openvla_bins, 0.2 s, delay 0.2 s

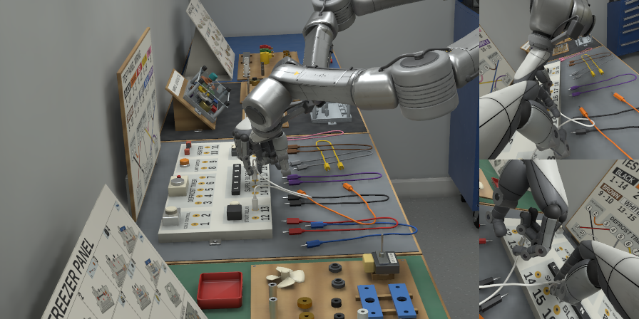R 35 21 1879, 2 95 32, -87 17 -46, 0, tips 17 41 134, 17 62 136, 7 48 68, -11 47 60. L 95 26 1782, 30 87 40, 31 31 -90, 12, tips 16 -30 122, 18 -71 124, 7 -47 80, -11 -43 71. Base. Camera 734, -5 -94 -34

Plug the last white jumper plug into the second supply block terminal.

128 131 129 128 128 128 0 128 128 128 128 128 128 128 128 128 128 128 128 128 128 128 128 128 128 31 128 128 128 128 128 128 128 128 128 128 128 128 128 128 128
